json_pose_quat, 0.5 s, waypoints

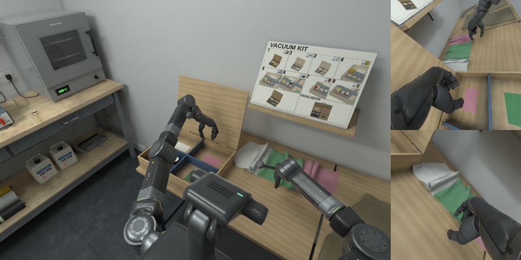R 630 -18 84, -1 1 -100, 96 27 -1, 24, tips 15 20 124, 15 74 125, 6 43 75, -10 40 66, -22 39 59. L 636 368 177, -15 -10 -98, -57 82 1, 31, tips 15 -23 124, 21 -70 125, 4 -70 125, -12 -70 121, -27 -72 109. Base. Camera -95 -133 903, 62 50 -60, 59 -81 -6
{"right": {"position": [0.630, -0.018, 0.084], "rotation": [0.005, -0.603, -0.798, 0.000], "gripper": 0.024, "thumb": [0.015, 0.020, 0.124], "index": [0.015, 0.074, 0.125], "middle": [0.006, 0.043, 0.075], "ring": [-0.010, 0.040, 0.066], "little": [-0.022, 0.039, 0.059]}, "left": {"position": [0.636, 0.368, 0.177], "rotation": [0.086, 0.300, -0.950, 0.023], "gripper": 0.031, "thumb": [0.015, -0.023, 0.124], "index": [0.021, -0.070, 0.125], "middle": [0.004, -0.070, 0.125], "ring": [-0.012, -0.070, 0.121], "little": [-0.027, -0.072, 0.109]}, "base": [0.000, 0.000, 0.000]}

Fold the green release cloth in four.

{"right": {"position": [0.725, -0.052, 0.040], "rotation": [0.000, -0.680, -0.733, -0.001]}, "left": {"gripper": 0.032, "index": [0.021, -0.070, 0.126], "ring": [-0.012, -0.071, 0.122]}}
